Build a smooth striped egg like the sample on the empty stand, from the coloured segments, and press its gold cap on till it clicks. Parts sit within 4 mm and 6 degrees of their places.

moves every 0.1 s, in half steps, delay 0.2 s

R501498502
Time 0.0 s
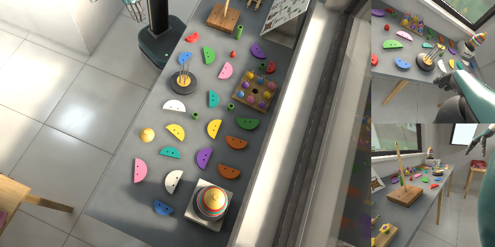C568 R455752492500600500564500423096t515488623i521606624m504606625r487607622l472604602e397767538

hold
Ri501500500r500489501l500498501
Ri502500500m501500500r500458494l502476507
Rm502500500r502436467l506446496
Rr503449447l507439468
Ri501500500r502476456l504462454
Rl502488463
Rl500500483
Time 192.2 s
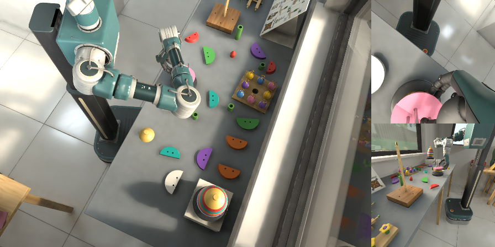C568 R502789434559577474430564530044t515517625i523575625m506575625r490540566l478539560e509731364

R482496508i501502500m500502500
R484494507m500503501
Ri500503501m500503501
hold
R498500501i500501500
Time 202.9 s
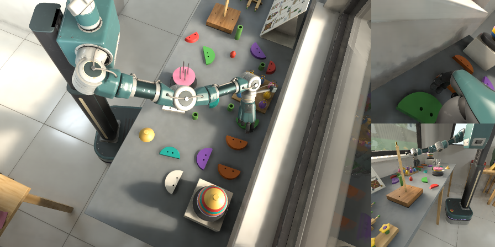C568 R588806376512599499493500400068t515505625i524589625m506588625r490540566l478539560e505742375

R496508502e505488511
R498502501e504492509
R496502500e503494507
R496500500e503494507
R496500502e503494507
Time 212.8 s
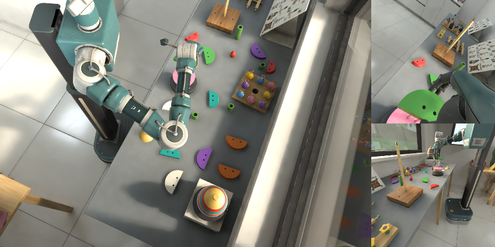C568 R514766437490599504540500592050t515514624i524579625m506579625r490542556l478542551e497730332

R496502502
R498502501
R498504501
hold
R497502503
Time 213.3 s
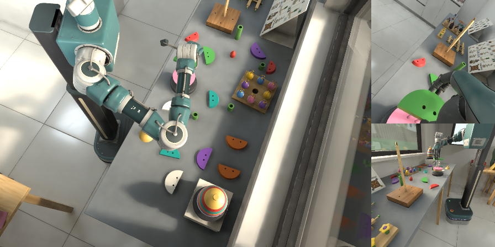C568 R514767437490599505540500592050t515514624i524579625m506579625r490542556l478542551e497731331

R497504503
R498506501
R498506501
R498506501
R499506503
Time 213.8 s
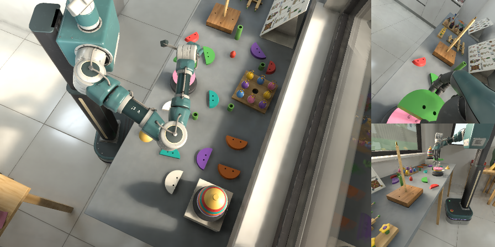C568 R514769437490599505540500592050t515514624i524579625m506579625r490542556l478542551e497732331

R499506503
R496506502502500499500
R496508502
R498508501504500498500
R498508501
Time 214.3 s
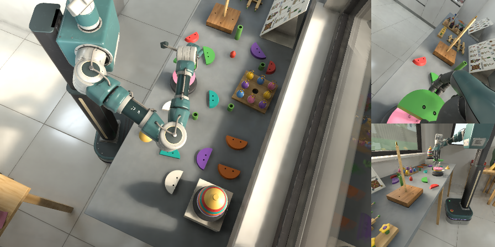C568 R514770437491599505540499592050t515514624i524579625m506579625r490542556l478542551e496733331

R497506499504500498500
R497508499504500498500
R497508499504500498500
hold
hold
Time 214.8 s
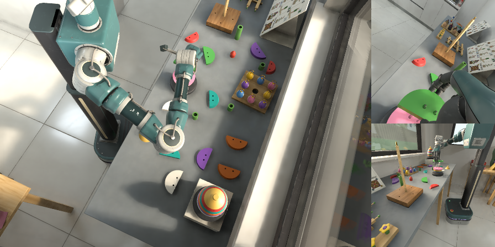C568 R514773436492599509540495591050t516515624i524579625m506579625r490542556l478542551e494735329

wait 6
Rt501506500i499496500m500496499r500501500
Rt500501500i500499500m500499500r500501500
Rt500499500i500501500m500501500r500499500
R496498502t500498500i500501500m500501500r500499500
Rt500498500i500502500m500502500
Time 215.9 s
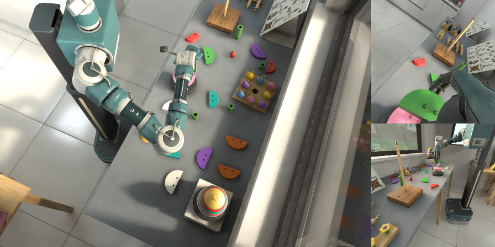C568 R514773436492599509540495591051t516514624i524580625m506580625r490543556l478542551e494736329

Rt500497500i500502500m500502500
Rt500495500i500505500m500505500r500499502l500499502
R499500503i500504500m500504500r500499504l500499503
Ri500502500m500502500l501497504
Rr500499506l501499505
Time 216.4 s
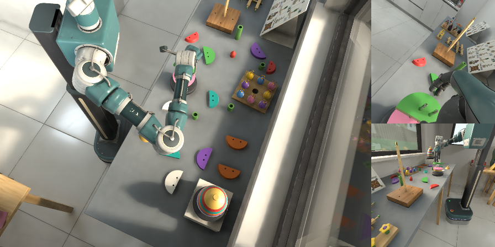C568 R514773436492599509540495591058t515511624i524584625m506584626r490541557l478541551e494735329

hold
Rr500500504l500500503
Rt499500500r500500502
Rr500500502l500500502
hold
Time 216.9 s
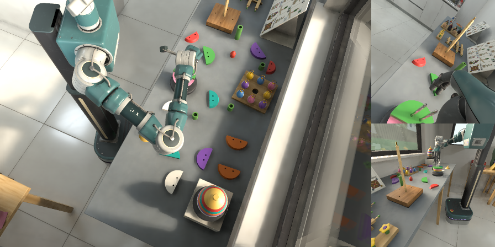C568 R514773436492599509540495591063t516508624i524586625m506586626r490540564l479539558e494735329

hold
R497488503
R497472503
R500458504
R503450507497504499500
R518464525497516497500
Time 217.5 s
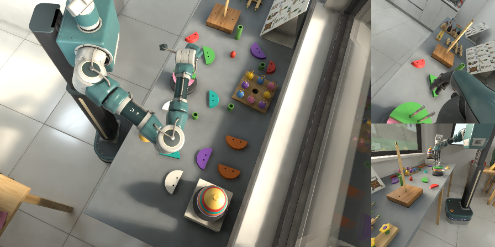C568 R514768437492599509540495591063t515508624i524586625m506586626r490540566l478539559e495733329

R533484542497528497500
R538496551495534498500
R539502552495534498500
R538508551497534497500
R537514547497534497500
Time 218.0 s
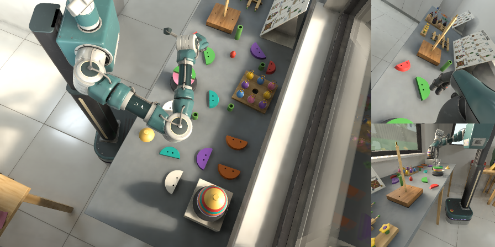C568 R521763445495600507558497581063t515508624i524586625m506586626r490540566l478539559e501731339

R534522546495532498500
R532530547495532498500
R532538545497534497500
R530544541497534497500e507514563
R529548540495534498500
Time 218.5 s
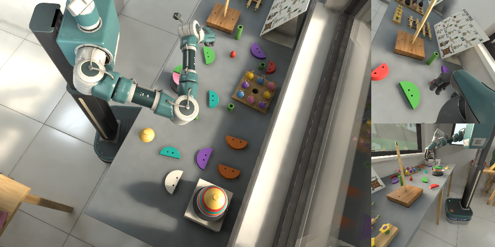C568 R532769458498600504581499559063t515508624i524586625m506586626r490540566l478539559e507733357

R527550540496534500500
R525552541497534499500
R527552540497532499500
R526558539497532499500
R522562534497530499500
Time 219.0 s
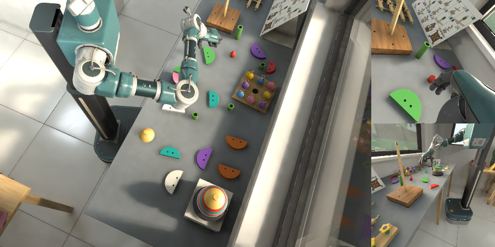C568 R540782468499600501595501530063t515508624i524586625m506586626r490540566l478539559e507738375

R514560520497518499500
R505556506e489516518
R500546500
R497532499
R497516499
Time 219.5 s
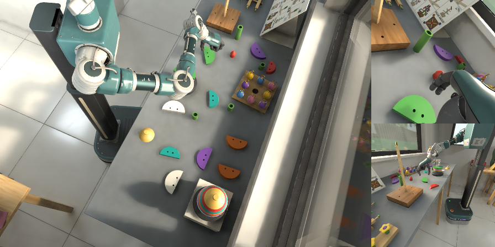C568 R545799474499600499599501514063t515508624i524586625m506586626r490540566l478539559e503745389

hold
hold
hold
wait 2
Re512476501
R498500501e523450503
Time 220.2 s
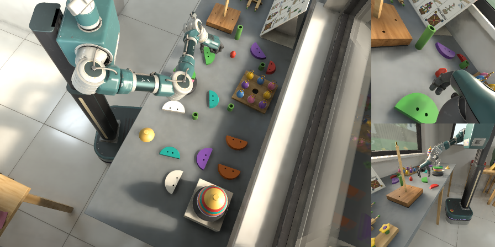C568 R545801474499600499599501514063t515508624i524586625m506586626r490540566l478539559e502746389

Re525440506
Re522440510
Re518440511
Re512454512
hold
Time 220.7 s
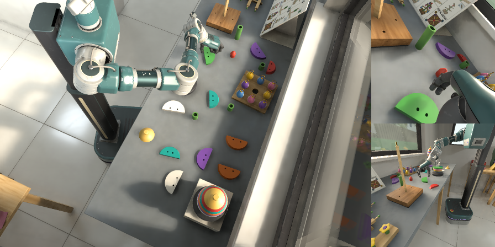C568 R545802474499600499599501514063t515508624i524586625m506586626r490540566l478539559e507734390

hold
hold
R499502498t500497500i500502500m500503500
R499504498e497514497
R499508498e496522495
R501510497e494522496
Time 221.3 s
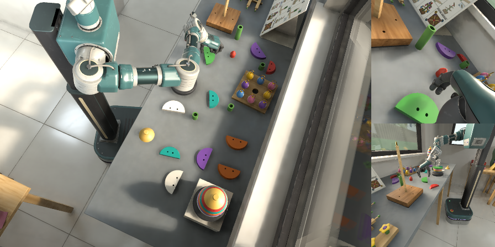C568 R545802474499600499599501514065t515507624i524587625m506587626r490540566l478539559e509729392

R500510500e495522498
R500508500e495520498
R498510501e492522497
R500508500e492520497
R498510501e493520499
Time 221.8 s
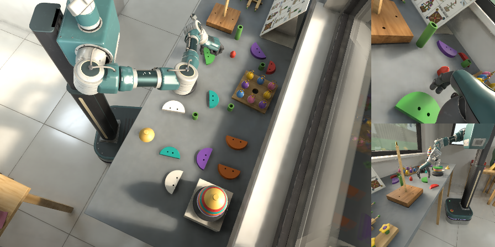C568 R546805474499600499599501514068t515505624i524588625m506589626r490540566l478539559e507735391

R498510501e491520500
R498508501e491520500
R497510499e491520500
R499510498e491518500
R497508499e491518500
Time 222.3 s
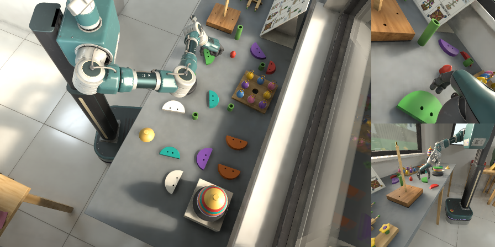C568 R546808474499600499599501514068t515505624i524588625m506589626r490540566l478539559e505741390

R498504501e493518499
R498504501e493516499
Re493516499
R497502499
Re491514500
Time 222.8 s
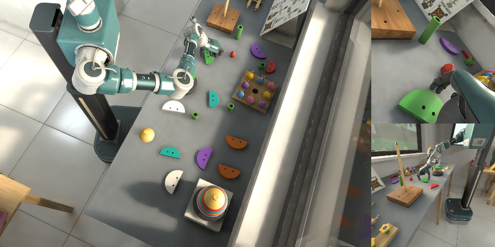C568 R546809474499600499599501514068t515505624i524588625m506589626r490540566l478539559e503744390

R497502499
Re493512499
hold
R500498500
hold
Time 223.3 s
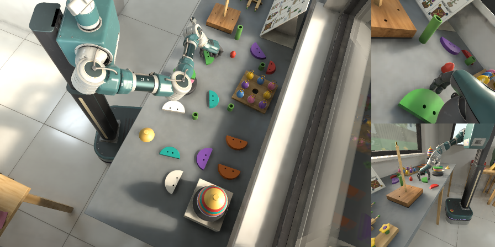C568 R545810474499600499599501514068t515505624i524588625m506589626r490540566l478539559e501748390

Rt500502500
Rt500507500i500494500m500494500
R498500501t500512500i500489500m500488500
Rt500502500i500499500m500499500
Rt501507500i499498500m500498499r500501499l501500499
Rt501510499i499497500m500498499r500500497l501500497
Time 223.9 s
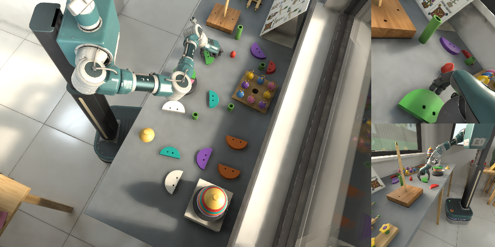C568 R546810474499600499599501514053t515513624i524581626m506581626r490540566l478539559e501748390

Rt501513499i499493500m500494499r500500497
Ri500493499m500494499r500500497
Rt500511499i500493499m500494499r500500497l500500498
Rl500500498
Rr500500497l500500498
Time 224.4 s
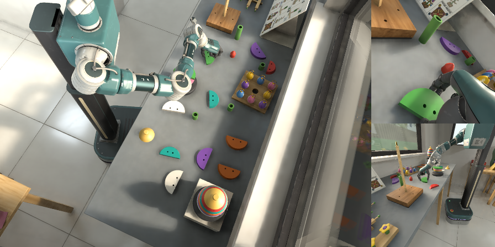C568 R546810474499600499599501514050t515516624i524581625m506581625r490540563l479539556e501748390

Rr500501497l500501498
hold
Rr500501497l500501498
hold
hold
Rr500501499l500501499
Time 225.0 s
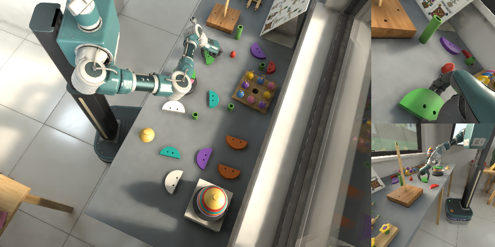C568 R546810474499600499599501514050t515516624i524580625m507581625r490541558l479541553e501748390

hold
hold
Rt501511499r499501499
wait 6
R499486498
R499472498
R497454499500498500500
R494442496500492500500
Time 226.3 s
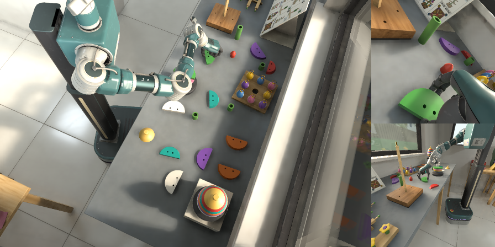C568 R546807474499600499599501514050t515516625i524580625m507581625r489542556l478542551e502747389

R491440489500480500500
R486444484500470500500
R483448481501466502500e518470448
R482450480501464502500e516468449
R482454480500464500500e512470450
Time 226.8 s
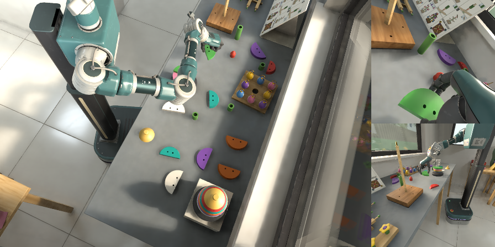C568 R544793471499600499595501530050t515516625i524580625m507581625r489542556l478542551e505742383

R483454481500464500500
R483454481500464500500
R483454481500464500500
R483454481499466503500t502512498r500501500
R485454481499466503500
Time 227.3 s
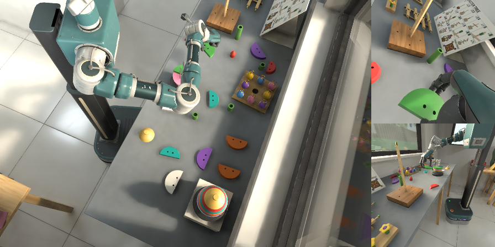C568 R539779465500600499577501563050t515516625i524580625m507581625r489542556l478542551e509733367

R485460482500464500500
R486466484500464500500
R486472484500464500500
R489478485500466500500
R489484485501466502500
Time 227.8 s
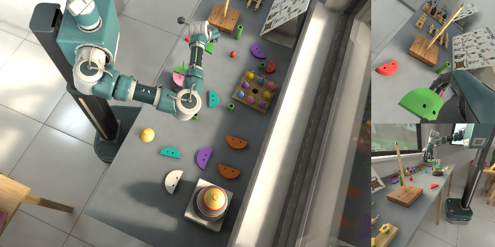C568 R536770460500600498555501584050t516516624i524581625m507581625r490543556l478542551e509728360

R492490486501464502500e498488481
R492492486500464500500
R492494486500466500500
R492494488500464500500
R492494488498464501500
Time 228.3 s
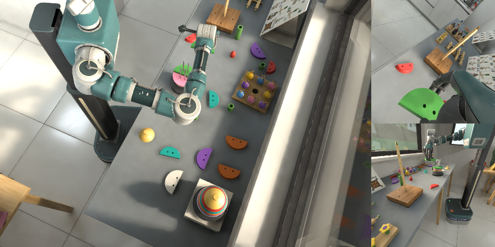C568 R533766456500600499524501597050t516516624i524581625m507581625r490543556l478542551e509724354

R492494486498464501500
R490494487500464500500t500511499
R492492488500466500500
R492494488500466500500
R491494489500464500500
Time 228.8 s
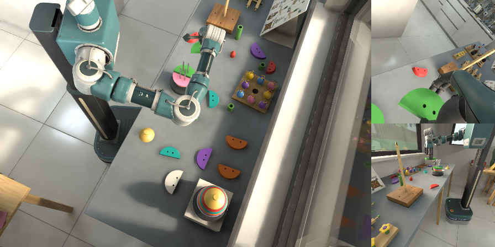C568 R532765452500600499491501600050t516516624i524581625m507581625r490543556l478542551e508725353

R491494489498464501500
R492492486498464501500
R492492486500464500500
R492492486500466500500
R492494488500466500500e507490515
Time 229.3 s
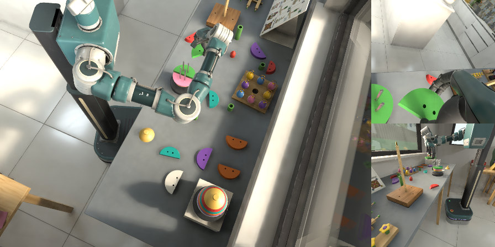C568 R530763448501600499458501591050t515516624i524581625m507581625r490543556l478542551e509726355

R492492488500464500500
R492492486498464501500
R492492486498466501500
R491494489499466498500
R491494489499464498500
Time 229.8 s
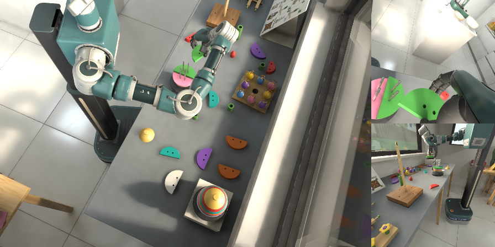C568 R528761443501600499428501569050t515516624i524581625m507581625r490543556l478542551e510724359

R490494487498464501500
R492494486498466501500
R492492488500466500500
R492492488500464500500e506486517
R492494486500464500500e507474515
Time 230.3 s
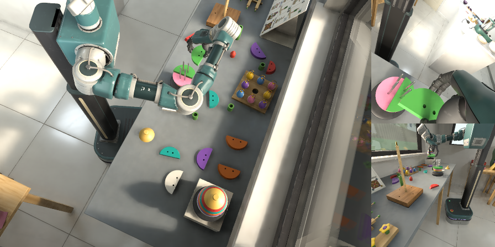C568 R526759439501600500409501542050t515516624i524581625m507581625r490543556l478542551e511723363

R490494487498464501500e506466513
R490494487498466501500e507462510
R489494490500466500500e505468511
R488494488500464500500e504466509
R484496490499464498500e502464510
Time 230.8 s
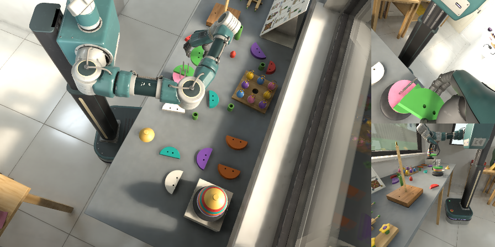C568 R524758436501600500401501513050t515516624i524581625m507581625r490543556l478542551e512716365

R482498490499466498500e502468510
R483498492500466500500e502466510
R482502490498464501500
R482498490498464501500
R481500491500464500500
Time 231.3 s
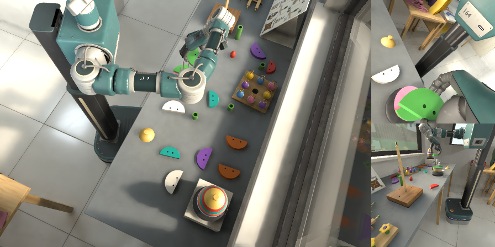C568 R521758432501600501402502479050t515516624i524581625m507581625r490543556l478542551e513707367

R481500491500466500500
R481500491500466500500
R481500491500464500500
R481498491500464500500t499512498i499494500
R482498490498466501500e492396517
